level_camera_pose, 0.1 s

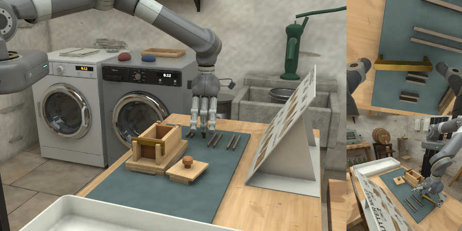R 112 447 1244, 0 100 -2, -15 -2 -99, 115, tips 0 -71 176, 30 124 157, 0 67 178, -30 124 157. Base. Camera 502, 0 32 95, 100 1 0
R528612561500600498485498401115t500500500i500500500m500500500r500500500 B500500500

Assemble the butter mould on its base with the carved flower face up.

R528612561500600498485498401105t500506500m500495500
